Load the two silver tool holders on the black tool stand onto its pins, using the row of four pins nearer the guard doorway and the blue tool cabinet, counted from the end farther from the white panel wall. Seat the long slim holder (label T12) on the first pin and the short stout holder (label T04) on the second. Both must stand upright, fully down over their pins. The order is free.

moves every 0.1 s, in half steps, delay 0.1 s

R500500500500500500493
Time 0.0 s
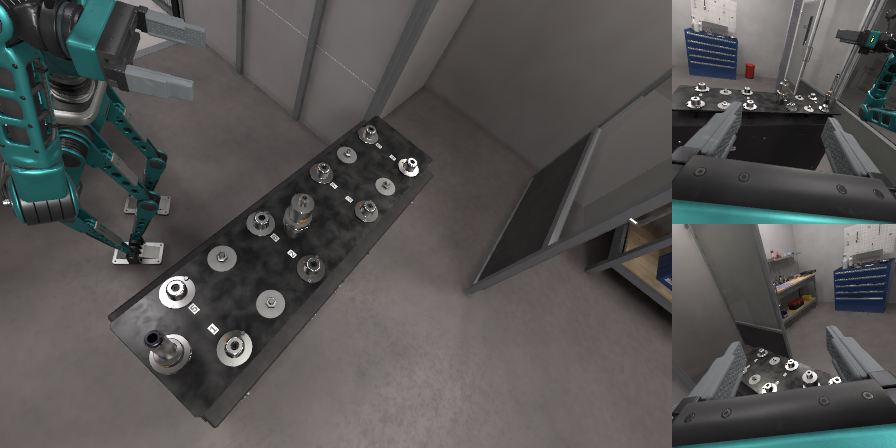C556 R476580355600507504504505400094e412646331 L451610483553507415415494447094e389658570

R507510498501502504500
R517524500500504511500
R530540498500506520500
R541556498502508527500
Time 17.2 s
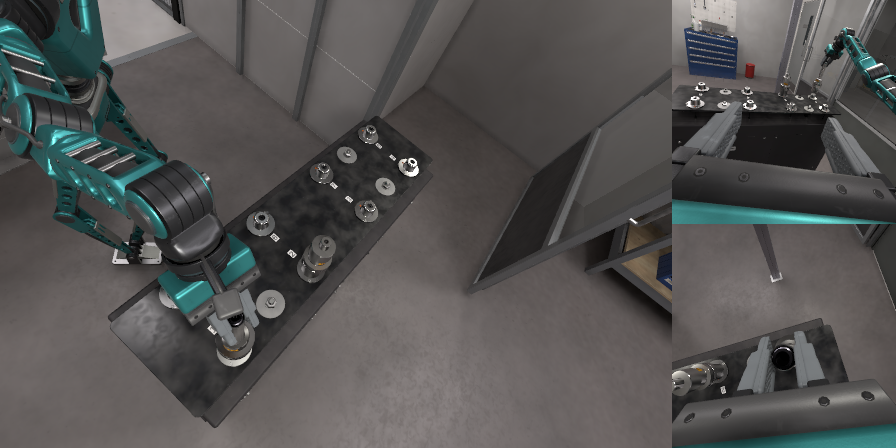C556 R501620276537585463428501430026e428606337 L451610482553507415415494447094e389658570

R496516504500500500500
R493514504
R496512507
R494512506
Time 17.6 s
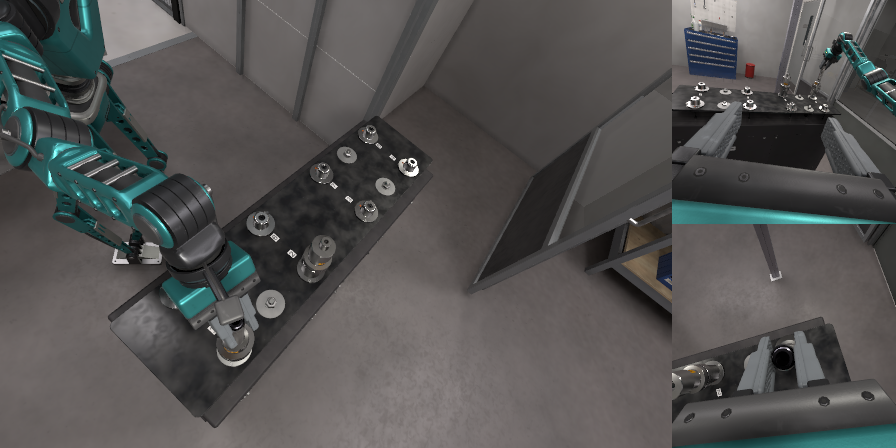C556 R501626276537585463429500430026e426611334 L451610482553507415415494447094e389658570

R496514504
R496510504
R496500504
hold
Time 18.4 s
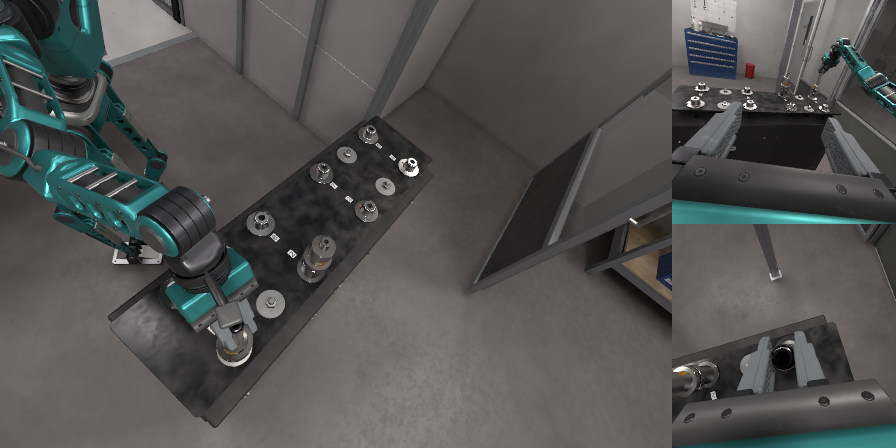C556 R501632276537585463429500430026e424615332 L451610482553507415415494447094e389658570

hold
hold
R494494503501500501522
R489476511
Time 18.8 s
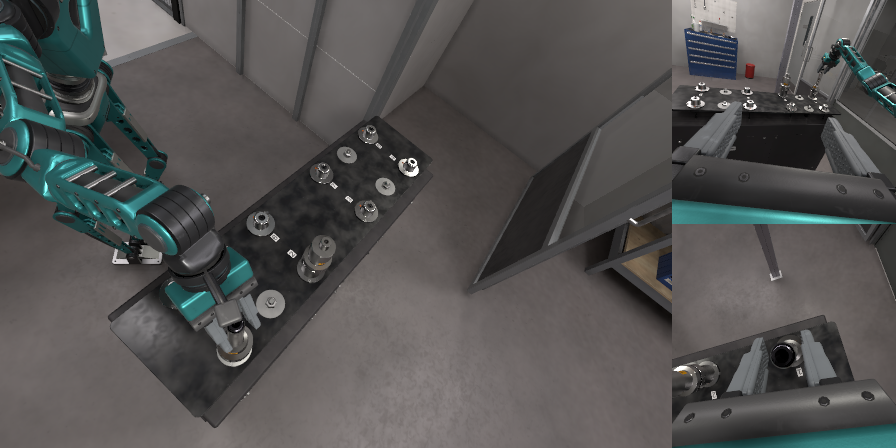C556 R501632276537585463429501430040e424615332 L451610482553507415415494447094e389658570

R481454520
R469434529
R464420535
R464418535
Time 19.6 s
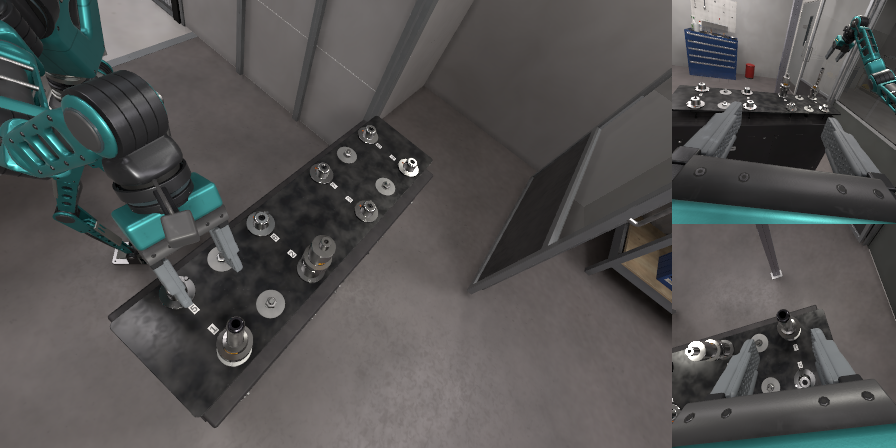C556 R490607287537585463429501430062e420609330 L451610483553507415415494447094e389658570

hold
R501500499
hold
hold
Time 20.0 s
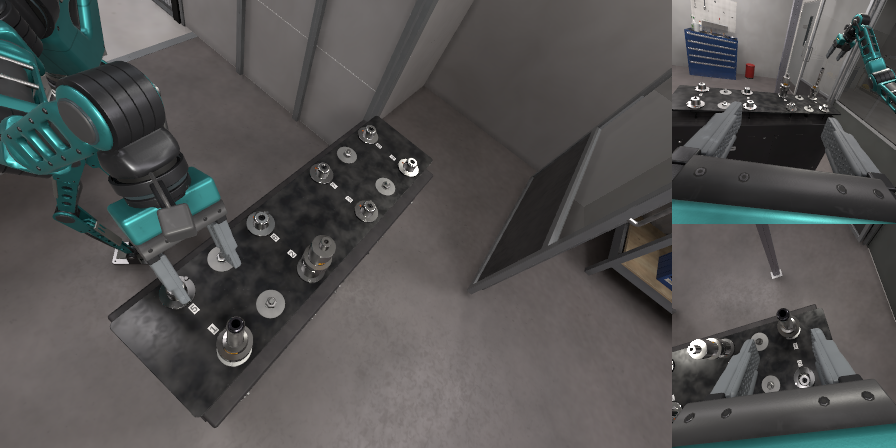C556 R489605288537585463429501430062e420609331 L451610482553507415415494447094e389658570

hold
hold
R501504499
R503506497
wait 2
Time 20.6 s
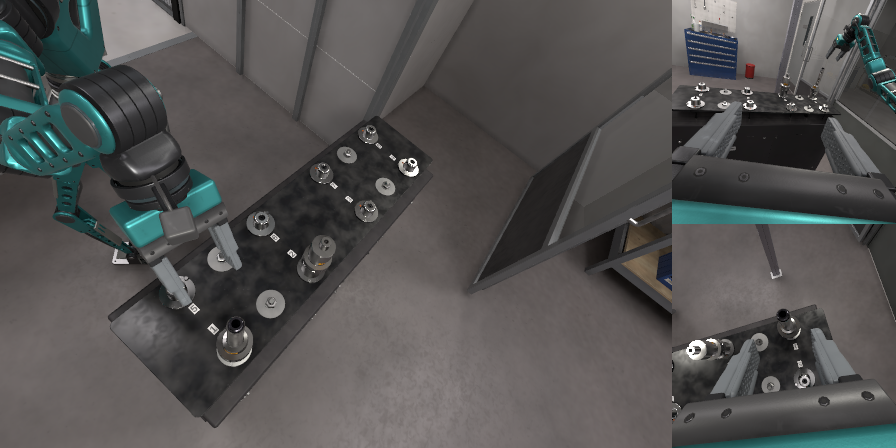C556 R490606287537585463429501430062e421609331 L451610482553507415415494447094e389658570

R500500500
hold
hold
hold
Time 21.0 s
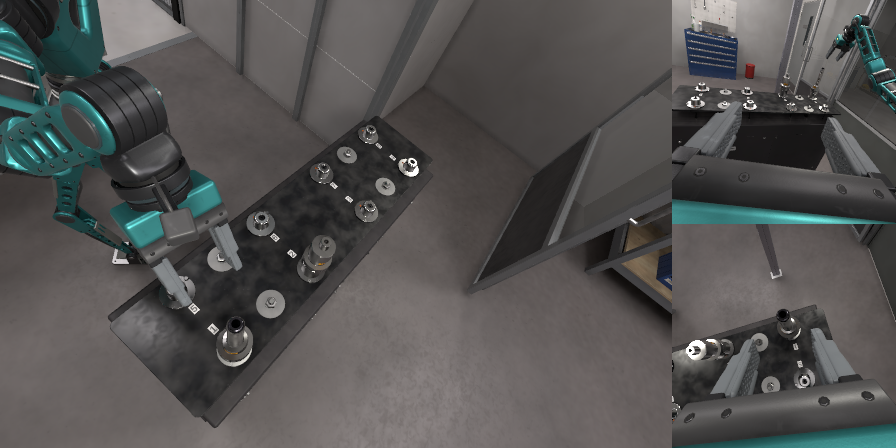C556 R490606287537585463429501430062e421609331 L451610483553507415415494447094e389658570

hold
hold
hold
hold
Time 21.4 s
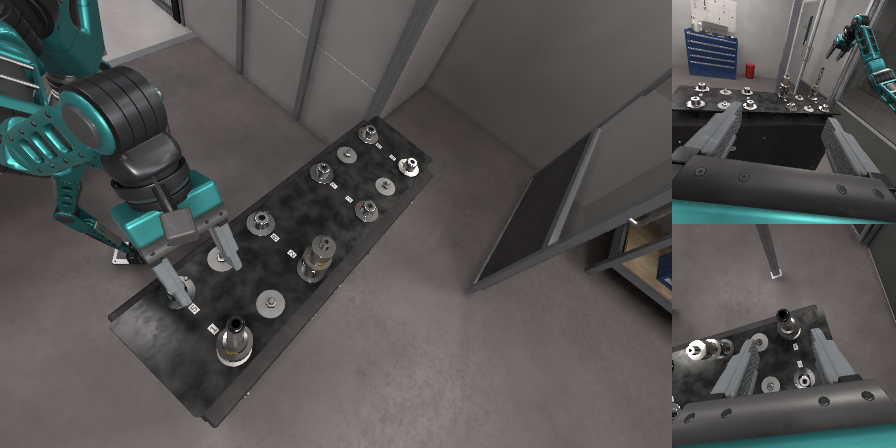C556 R490606287537585463429501430062e420609331 L451610483553507415415494447094e389658570

done
